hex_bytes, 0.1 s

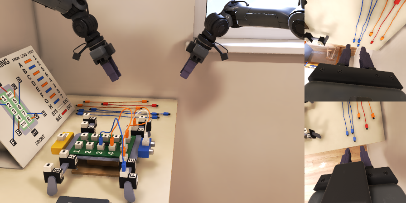R 123 330 1071, -49 87 6, 12 0 99, 29. L -137 336 1055, 48 88 -6, 12 0 99, 29. Base. Camera 504, 0 38 92, 100 0 0

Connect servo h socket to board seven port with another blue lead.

7F97EE817800800800A648A780382680487E7FDB13800800800
